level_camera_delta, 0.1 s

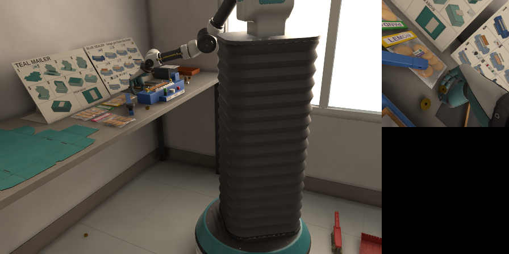R -316 481 1688, 0 100 0, -96 0 28, 18, tips 15 27 124, 24 61 125, 6 60 126, -10 40 66, -22 39 60. Base. Camera 1277, -2 38 92, 100 5 0

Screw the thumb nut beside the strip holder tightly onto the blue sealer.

R500500500500500500483t501510497i499498499m500499499r500500497l501500497 B500500500
